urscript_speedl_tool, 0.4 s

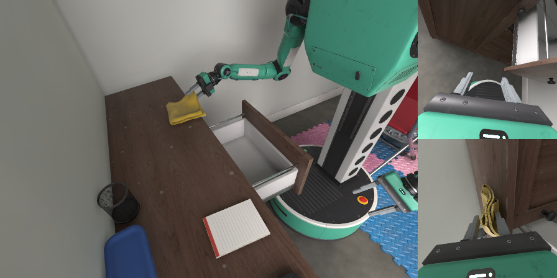R -152 496 840, -81 30 -51, 25 95 16, 36. L 440 663 333, -67 74 8, -36 -42 83, 66. Camera 1342, -8 68 73, 99 12 0

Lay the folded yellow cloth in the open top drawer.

speedl(in_tool([-0.001, 0.028, 0.002, 0.00, 0.02, 0.00]), a=5) # right
rq_move(255) # right
speedl(in_tool([0.000, 0.000, 0.000, 0.00, 0.00, 0.00]), a=5) # left
rq_move(102) # left
